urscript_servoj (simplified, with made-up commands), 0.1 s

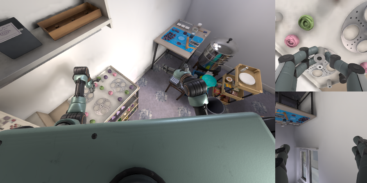R joints -18 19 140 3 -56 -73, 500 -270 1199, 91 0 -42, 0 100 0, 126, tips 0 -75 146, 12 74 147, -12 74 147. L joints 18 13 78 5 -96 7, 508 358 946, -2 12 -99, -98 -18 -1, 10, tips 0 14 144, 12 -14 146, -12 -13 146. Torso joints 918. Base. Camera 115 -5 1658, 43 -3 -90, -7 -100 0
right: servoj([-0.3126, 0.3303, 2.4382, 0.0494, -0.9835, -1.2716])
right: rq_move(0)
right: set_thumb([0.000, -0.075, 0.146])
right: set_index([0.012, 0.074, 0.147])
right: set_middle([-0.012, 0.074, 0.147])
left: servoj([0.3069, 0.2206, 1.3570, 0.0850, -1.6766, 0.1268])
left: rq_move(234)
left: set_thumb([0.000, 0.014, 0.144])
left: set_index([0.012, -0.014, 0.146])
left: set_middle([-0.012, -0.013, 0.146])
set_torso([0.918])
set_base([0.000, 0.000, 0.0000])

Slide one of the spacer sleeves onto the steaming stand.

right: servoj([-0.3106, 0.3299, 2.4362, 0.0502, -0.9843, -1.2725])
left: servoj([0.2324, 0.2711, 1.5440, 0.1378, -1.7871, 0.0532])
left: rq_move(255)
left: set_thumb([0.000, 0.001, 0.139])
left: set_index([0.012, -0.003, 0.142])
left: set_middle([-0.012, -0.004, 0.142])
set_base([0.000, 0.000, -0.0004])
